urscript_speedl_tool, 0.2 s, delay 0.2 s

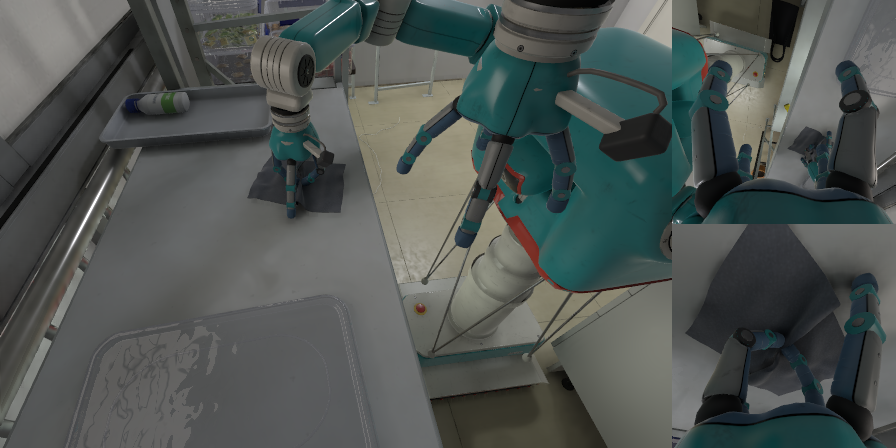R -76 402 444, -1 100 0, -99 -1 10, 1, tips 0 -8 118, 85 0 117, 0 6 118, -85 0 117. L 136 213 231, 0 100 0, -39 0 -92, 126, tips 0 72 123, 72 0 123, 0 -72 123, -72 0 123. Camera 1328, -1 77 64, 100 2 0

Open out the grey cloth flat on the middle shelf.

speedl(in_tool([0.000, 0.000, 0.000, 0.00, 0.00, 0.00]), a=5) # right
rq_move(238) # right
set_thumb([0.000, -0.006, 0.004]) # right
set_index([0.012, 0.000, -0.008]) # right
set_middle([0.000, 0.005, 0.004]) # right
set_ring([-0.015, 0.000, -0.008]) # right
speedl(in_tool([0.000, 0.000, 0.000, 0.00, 0.00, 0.00]), a=5) # left
rq_move(0) # left
set_thumb([0.000, 0.000, 0.000]) # left
set_index([0.000, 0.000, 0.000]) # left
set_middle([0.000, 0.000, 0.000]) # left
set_ring([0.000, 0.000, 0.000]) # left
